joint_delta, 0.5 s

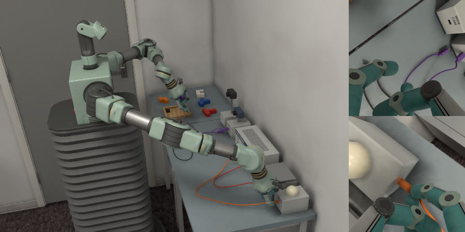R joints 80 48 -108 33 -76 57 -40, 647 -566 58, 41 3 -91, -91 -4 -41, 22, tips 0 28 102, 6 11 147, -9 14 148. L joints 92 44 -106 130 -155 92 63, 479 176 139, 47 -2 -88, 88 -5 47, 32, tips 0 -29 103, 18 -10 146, -19 -10 146. Torso joints 386. Base. Camera 124 -1620 1033, 14 88 -46, 98 -19 -7

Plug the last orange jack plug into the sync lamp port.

R512530482567478491542478t500500500i490491494m511489494 L501501500504498502502501t500500500i500500500m500500500 B500500501
